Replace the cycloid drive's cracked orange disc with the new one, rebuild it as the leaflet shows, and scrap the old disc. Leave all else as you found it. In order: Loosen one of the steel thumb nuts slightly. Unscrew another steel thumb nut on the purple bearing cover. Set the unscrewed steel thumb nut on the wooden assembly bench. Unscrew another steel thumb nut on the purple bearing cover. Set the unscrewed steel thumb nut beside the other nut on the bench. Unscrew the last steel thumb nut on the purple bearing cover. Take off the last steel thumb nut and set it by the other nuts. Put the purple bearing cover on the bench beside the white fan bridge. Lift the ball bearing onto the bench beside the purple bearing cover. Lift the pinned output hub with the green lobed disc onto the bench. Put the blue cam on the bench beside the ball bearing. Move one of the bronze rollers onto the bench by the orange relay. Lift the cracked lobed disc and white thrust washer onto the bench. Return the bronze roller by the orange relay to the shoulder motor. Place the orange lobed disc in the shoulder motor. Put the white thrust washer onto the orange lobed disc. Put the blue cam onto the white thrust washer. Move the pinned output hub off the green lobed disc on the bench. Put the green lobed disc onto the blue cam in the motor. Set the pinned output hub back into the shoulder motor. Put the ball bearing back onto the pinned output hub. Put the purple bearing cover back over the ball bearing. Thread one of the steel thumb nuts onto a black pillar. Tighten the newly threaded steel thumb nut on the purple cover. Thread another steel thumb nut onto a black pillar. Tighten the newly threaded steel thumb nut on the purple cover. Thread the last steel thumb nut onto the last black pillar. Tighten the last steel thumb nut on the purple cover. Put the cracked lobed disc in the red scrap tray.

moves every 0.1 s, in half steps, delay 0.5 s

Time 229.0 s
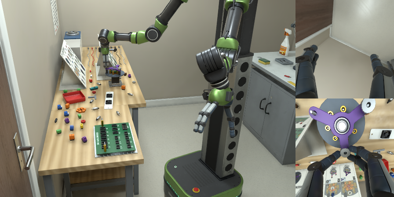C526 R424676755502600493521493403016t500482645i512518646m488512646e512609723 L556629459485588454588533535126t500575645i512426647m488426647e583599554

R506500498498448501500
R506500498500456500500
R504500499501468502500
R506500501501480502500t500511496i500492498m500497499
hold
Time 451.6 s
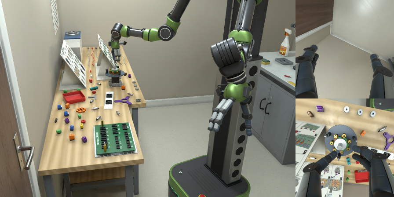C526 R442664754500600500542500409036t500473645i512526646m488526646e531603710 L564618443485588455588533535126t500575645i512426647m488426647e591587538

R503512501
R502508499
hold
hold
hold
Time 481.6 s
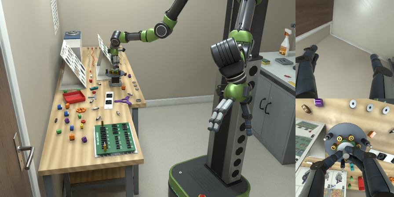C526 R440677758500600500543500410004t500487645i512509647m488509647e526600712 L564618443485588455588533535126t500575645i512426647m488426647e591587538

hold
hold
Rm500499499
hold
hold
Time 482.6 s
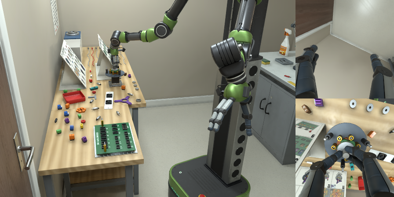C526 R440677758500600500543500410005t500487646i512508647m488508647e526600712 L564618443485588455588533535126t500575645i512426647m488426647e591587538

hold
hold
hold
hold
hold
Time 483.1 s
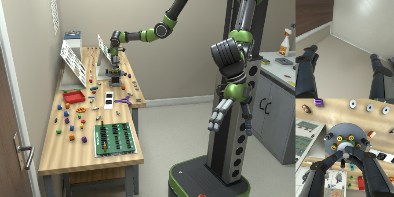C526 R440677758500600500543500410005t500487646i512508647m488509647e526600712 L564618443485588455588533535126t500575645i512426647m488426647e591587538

hold
hold
hold
hold
hold
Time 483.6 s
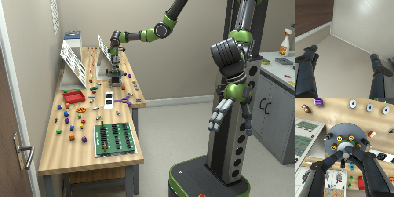C526 R440677758500600500543500410004t500487645i512508647m488509647e526600712 L564618443485588455588533535126t500575645i512426647m488426647e591587538

hold
hold
hold
hold
hold
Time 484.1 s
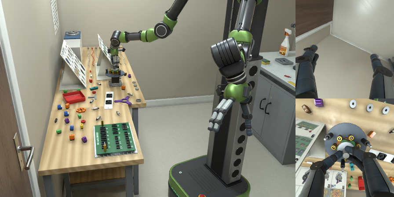C526 R440677758500600500543500410004t500487646i512508647m488509647e526600712 L564618443485588455588533535126t500575645i512426647m488426647e591587538

hold
hold
hold
hold
hold
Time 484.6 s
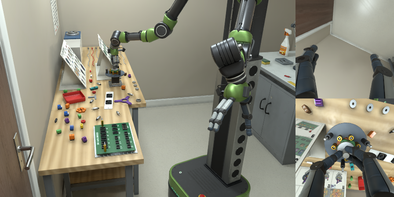C526 R440677758500600500543500410005t500487646i512508647m488509647e526600712 L564618443485588455588533535126t500575645i512426647m488426647e591587538

R503500501
R503502501
R503504501
R501504502
R501504502
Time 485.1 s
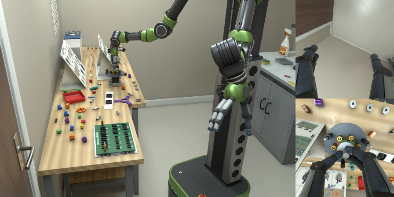C526 R440677758500600500543500410004t500487645i512508647m488508647e526600712 L564618443485588455588533535126t500575645i512426647m488426647e591587538

R501504502
hold
hold
hold
hold
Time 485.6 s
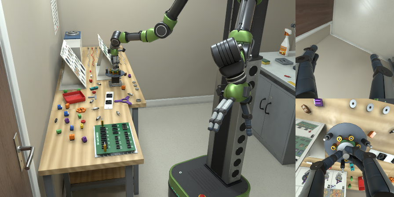C526 R440678758500600500543500410005t500487646i512508647m488509647e526600712 L564618443485588455588533535126t500575645i512426647m488426647e591587538

hold
hold
hold
hold
hold
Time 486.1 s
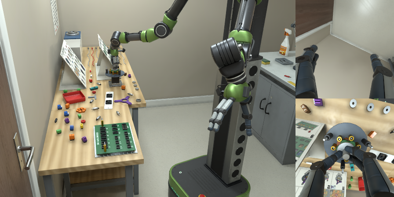C526 R440678758500600500543500410005t500487646i512508647m488509647e525600713 L564618443485588455588533535126t500575645i512426647m488426647e591587538

hold
hold
hold
hold
hold
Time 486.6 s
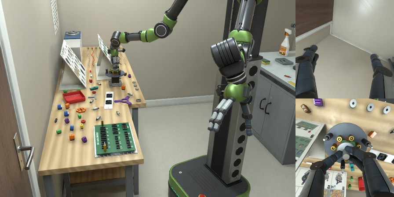C526 R440678758500600500543500410005t500487646i512508647m488509647e525600713 L564618443485588455588533535126t500575645i512426647m488426647e591587538

hold
hold
hold
hold
Ri500503500m500503500
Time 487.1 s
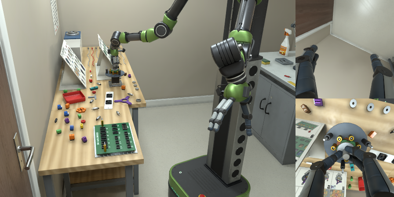C526 R440678758500600500543500410005t500487646i512509647m488509647e525600713 L564618443485588455588533535126t500575645i512426647m488426647e591587538

Rt500492500i500512500m500512500
Rt500483500i500520500m500519500
Rt500480500i500521500m500521500
hold
hold
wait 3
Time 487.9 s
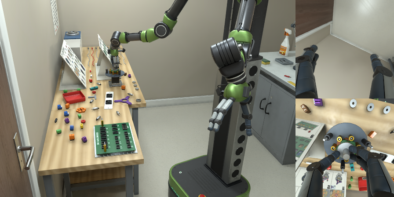C526 R440678758500600500543500410029t500476646i512522647m488522647e525600713 L564618443485588455588533535126t500575645i512426647m488426647e591587538

hold
R501496502t500494500i500506500m500506500
R500492500t500486500i500514500m500514500
R502486499t500484500i500517500m500517500
R503482498
R504476499
R503472501
R503474501
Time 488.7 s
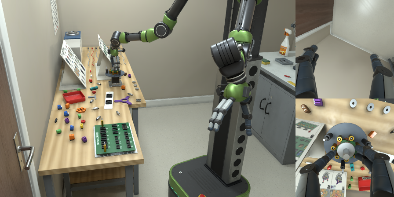C526 R440678758500600500543500410052t500465646i512534647m488534647e525600713 L564618443485588455588533535126t500575645i512426647m488426647e591587538

R500476500
R500482500
R500488500
hold
hold
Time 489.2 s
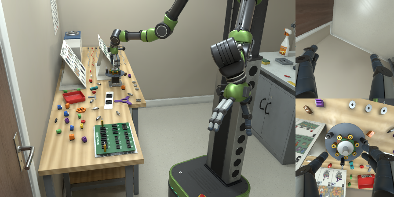C526 R440674758500600500543500410084t500449646i512550647m488550647e527600712 L564618443485588455588533535126t500575645i512426647m488426647e591587538

hold
hold
hold
R503498501
hold
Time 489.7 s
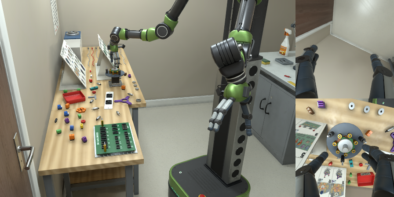C526 R439671757500600500543500410084t500449646i512550647m488550647e527601712 L564618443485588455588533535126t500575645i512426647m488426647e591587538

hold
R501498502500506500500t500505500i500493500m500495500
R501498502500512500500i500491500
R501496502500522500500t500505500i500496500m500495500
R503496501500530500500t500505500i500496500m500495500
R503496501500542500500t500504500m500495500
R503496501500552500500t500503500i500497500m500498500
R503496501500560500500m500498500
R500496500500562500500t500503500i500498500m500498500
R502496499500564500500t500501500i500499500
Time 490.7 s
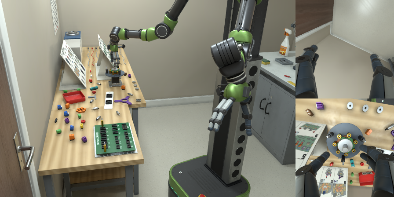C526 R440670757500600500537500407075t500453646i512544647m488546647e526600712 L564618443485588455588533535126t500575645i512426647m488426647e591587538

R503496501500564500500m500499500
R504496499497566499500
R504496499497566499500
R504494499496566501500
R504496499496564501500
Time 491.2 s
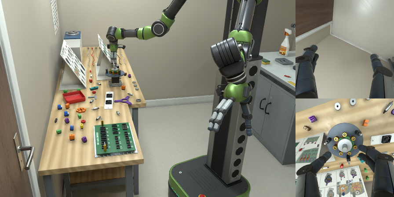C526 R440670757499600500498500400067t500458646i512541647m488542647e520597713 L564618443485588455588533535126t500575645i512426647m488426647e591587538

R504496499495564503500
R506496498495564503500
R506496498495564503500
R506496498496564505500
R507496500496564505500
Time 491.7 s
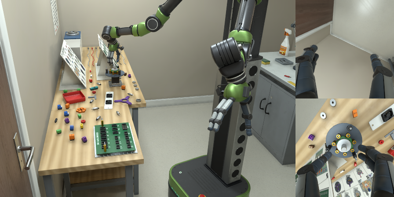C526 R440669757499600499450498414065t500458646i512541647m488541647e511590716 L564618443485588455588533535126t500575645i512426647m488426647e591587538

R509498499496566505500
R506496498497566507500
R506498498497566507500
R506498498499564506500
R508498497498564504500
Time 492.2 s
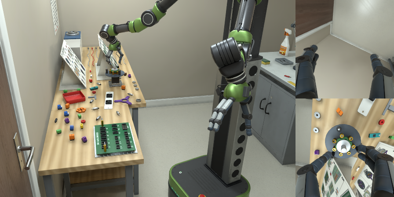C526 R440669756494600497414494449065t500458646i512541647m488541647e505583720 L564618443485588455588533535126t500575645i512426647m488426647e591587538

R505498497499564503500
R506500498499564503500
R503500498499564503500
R503500498498564501500
R502500499499566498500
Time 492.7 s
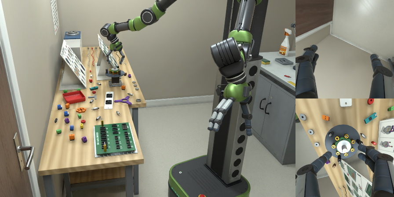C526 R441669756489599500401489498065t500458646i512541647m488541647e505581724 L564618443485588455588533535126t500575645i512426647m488426647e591587538

R500500500499566498500
R500500500499566498500
R501500502497564499500
R501500502496564498500
R498500501494564499500
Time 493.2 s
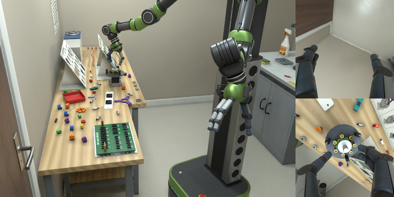C526 R441669755488599506412487546065t500458646i512541647m488541647e506582726 L564618443485588455588533535126t500575645i512426647m488426647e591587538

R498500501494564499500
R498500501494566499500
R498500501494566499500
R498500501493564500500
R498502501494564502500
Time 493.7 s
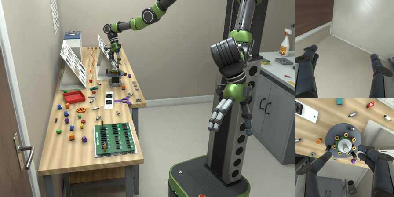C526 R441670756494599510446489583065t500458646i512541647m488541647e507581728 L564618443485588455588533535126t500575645i512426647m488426647e591587538

R501502502494564502500
R501502502494564502500
R501500502495564503500
R501502502497564502500
R503504501498560501500
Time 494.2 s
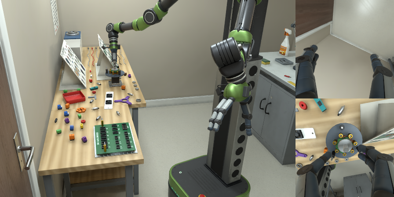C526 R440670756500600507493493600065t500458646i512541647m488541647e510583730 L564617443485588455588533535126t500575645i512426647m488426647e591587538

R502502499498552501500
R502502499499542503500
R502500499501530502500
R502502499500520500500
R501506502500512500500
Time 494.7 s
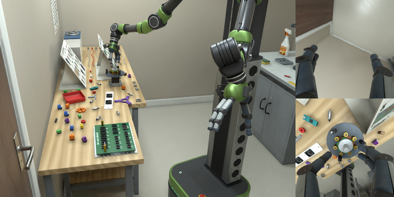C526 R440671756501600502542497591065t500458646i512541647m488541647e517590727 L564617443485588455588533535126t500575645i512426647m488426647e591587538

R501514502
R503520501
R503522501
R503522501
R503520501
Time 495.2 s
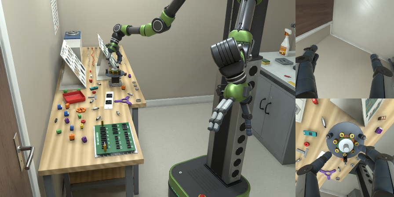C526 R440671756502600501568498573065t500458646i512541647m488541647e523595724 L564618443485588455588533535126t500575645i512426647m488426647e591587538

R501514502
R501510502
R503508501
R503506501
hold
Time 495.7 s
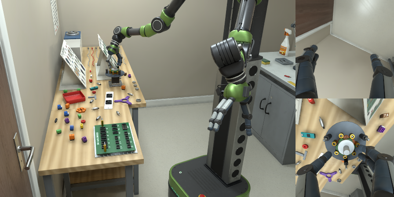C526 R440676756502600501570498571065t500458646i512541647m488541647e522594725 L564617443485588455588533535126t500575645i512426647m488426647e591587538

hold
R502500499
hold
hold
Ri500507500
